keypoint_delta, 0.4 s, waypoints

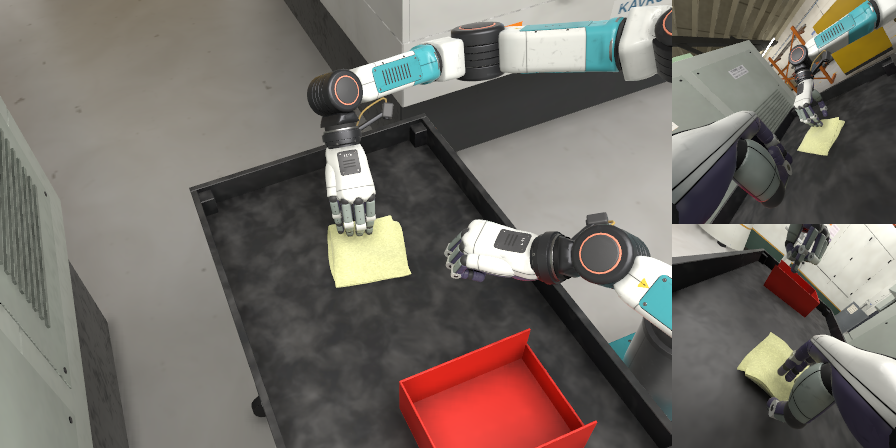R -17 824 749, 1 100 -5, 17 -5 -98, 33, tips 15 23 122, 21 71 123, 4 72 123, -12 72 119, -28 74 108. L 127 734 565, -37 91 20, 79 42 -43, 0, tips 21 -44 80, 18 -50 119, 6 -36 87, -9 -31 78, -20 -32 71. Camera 1698, -6 74 67, 100 8 0

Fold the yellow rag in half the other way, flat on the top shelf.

R500515500498499505500499496t500500500i500500500m500500500l500500501 L501498499500501500500501500t500499499i499500500m500500499r500500500l500500500
